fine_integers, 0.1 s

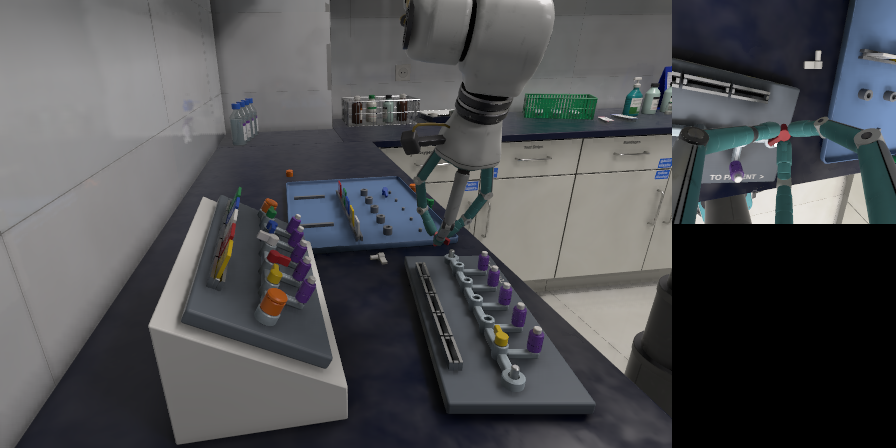R 502 -104 73, -5 -38 -93, -55 -76 34, 8, tips 0 -11 199, 9 6 199, -9 5 199. Base. Camera 827 387 326, -29 -88 -38, -95 32 -2
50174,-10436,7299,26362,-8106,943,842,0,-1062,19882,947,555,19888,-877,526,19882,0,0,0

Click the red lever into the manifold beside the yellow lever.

51686,-2303,8322,29508,-3224,93,0,0,-340,19663,-61,-118,19488,9,36,19565,5,2,0
